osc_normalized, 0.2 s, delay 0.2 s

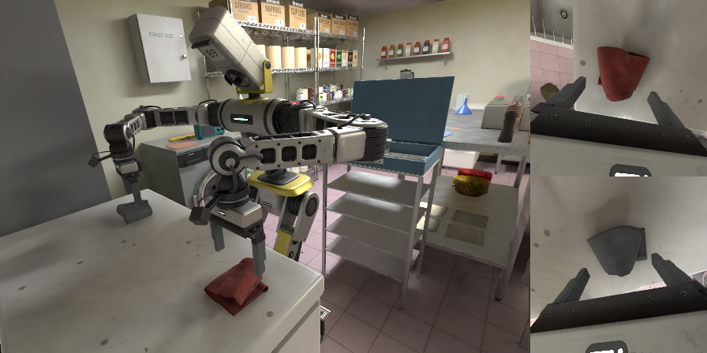R 461 -184 930, 0 0 -100, -12 -99 0, 110. L 453 357 938, 0 0 -100, 3 -100 0, 110. Base. Camera 717 721 1266, -66 -67 -34, -70 71 -6

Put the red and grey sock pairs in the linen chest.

[-0.001, -0.003, -0.094, 0.000, 0.000, 0.000, -1.00, -0.006, -0.006, -0.114, 0.000, 0.000, 0.000, -1.00, 0.000, 0.000, 0.000]
